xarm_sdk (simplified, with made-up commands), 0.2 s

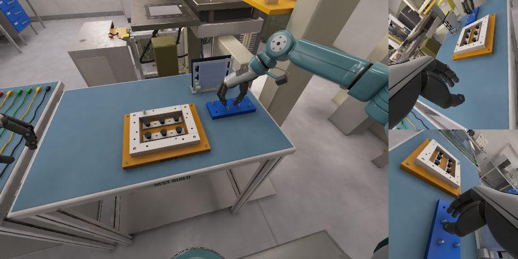R 574 -257 61, 1 2 -100, 34 94 2, 22, tips 15 29 124, 23 65 125, 6 65 125. L 450 320 137, 3 -3 -100, -70 71 -4, 29, tips 15 -25 124, 23 -69 125, 6 -69 126. Base. Head -14 50. Camera 164 -19 444, 63 -16 -76, -24 -97 0
right.set_servo_cartesian([574.5, -257.0, 60.7, 178.9, 0.1, 160.1])
right.set_gripper_position(191)
right.move_thumb(15.1, 28.6, 124.2)
right.move_index(23.4, 65.1, 125.5)
right.move_middle(6.2, 65.2, 125.1)
left.set_servo_cartesian([450.3, 320.0, 136.5, -177.8, -0.1, -135.2])
left.set_gripper_position(259)
left.move_thumb(15.1, -24.8, 124.4)
left.move_index(23.4, -68.9, 125.1)
left.move_middle(6.3, -69.0, 125.6)
base.move(0.0, 0.0, 0.0)
head.move(-13.9, 49.9)

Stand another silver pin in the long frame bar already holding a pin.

right.set_servo_cartesian([575.7, -256.3, 51.7, 179.0, 0.1, 160.1])
right.set_gripper_position(196)
right.move_thumb(15.4, 28.0, 124.7)
right.move_middle(6.2, 65.3, 125.0)
left.set_servo_cartesian([450.3, 319.9, 136.4, -177.8, -0.1, -135.2])
left.set_gripper_position(260)
left.move_thumb(15.3, -24.8, 124.4)
left.move_index(23.6, -69.1, 125.6)
left.move_middle(6.2, -69.1, 125.6)
base.move(0.1, -0.1, 0.0)
